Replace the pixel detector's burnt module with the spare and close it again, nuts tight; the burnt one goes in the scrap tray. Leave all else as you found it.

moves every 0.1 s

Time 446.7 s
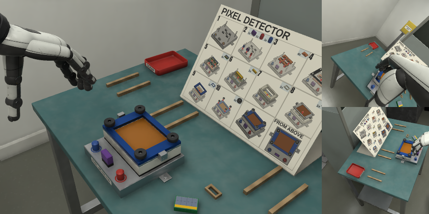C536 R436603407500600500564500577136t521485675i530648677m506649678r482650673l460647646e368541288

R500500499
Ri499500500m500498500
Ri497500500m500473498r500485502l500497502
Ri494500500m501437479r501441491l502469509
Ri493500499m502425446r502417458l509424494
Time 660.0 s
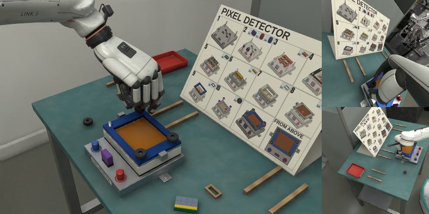C536 R485627430500600502589501455022t522536676i522597678m509562605r486557594l469555585e407541345

R501501500498548501500
R500501500498548501500
R500501499499544501500
R500501500499535501500
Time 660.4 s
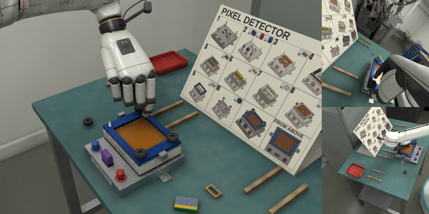C536 R485627430501600502541501409022t522536676i522597678m509562605r486557594l469555585e417548365

R500501500499524501500t500504500i500497500
R500501499499511501500
Rt500504500i500497500
Rt499503500i499496500
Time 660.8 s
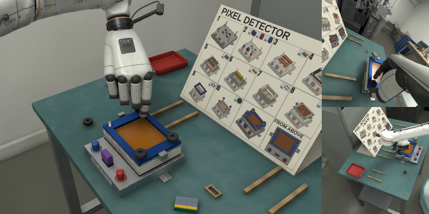C536 R485627430500600500527500404016t522541676i522595678m509562605r486557594l469555585e421551370

Rt499503500
Rt500503500i500496500
Rt500499500i500495500
Rt500498500
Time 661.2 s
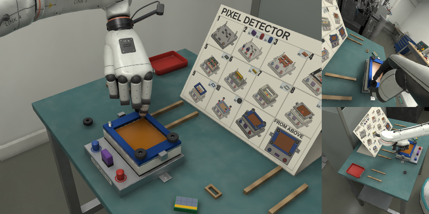C536 R485627430500600500527500404013t521541677i522589678m509562605r486557594l469555585e421551371

R500499499i500495500
Ri501495500
R499499499500498500500t500502499i500498499
R499499499500492500500t501506499i501495498m500500498r500500498l501500498
R499499499500484500500t501510498i501492497m500499495r500500496l501501496
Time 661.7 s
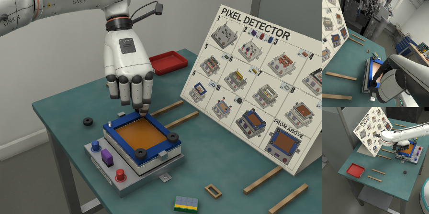C536 R485627430500600500529500404012t521541676i522587678m509562605r486557594l469555584e420551370

R499498499500476500500t500508499m500500495r500500496
R500498498501471500500i501491497m500500495r500500496l501501496
R500499499501470500500t499508498m500500496r500500496l501501497
R499498499500469499500t499509498i501491498m500500496r500501496l501501497
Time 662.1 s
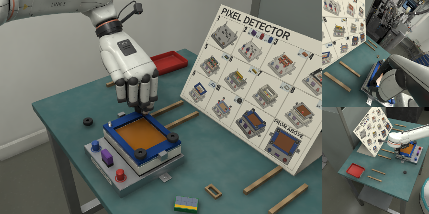C536 R485627430499600500567501426010t522543676i522586677m509562598r486557588l470557579e414545360

R499498499500469499500m500500496r500501496l500501497
R499499499501469499500m500500496r500501496l500500497
R500499499501469500500t499508498m500500496r500501496l500501497
R500499498501469500500m500500496r500501497l500501497
